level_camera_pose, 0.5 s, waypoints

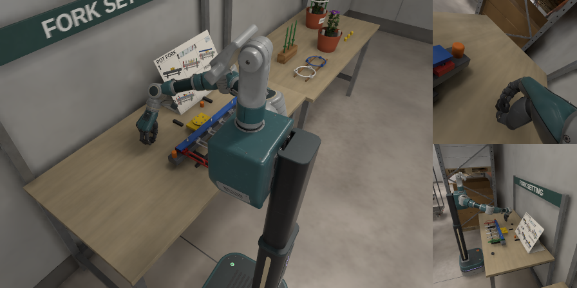R -296 1019 1069, 0 100 1, -51 0 -86, 27, tips 16 26 124, 23 68 125, 6 68 125, -10 42 57, -22 42 51. Base. Camera 1074, 0 70 71, 100 0 0
R426755517500600501449500414027t500500500i500500500m500500500r500500500l500500500 B500500500

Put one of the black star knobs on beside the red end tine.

R428754517500600500454500411013t501513497i499493498m500494498l501499500 B501499500
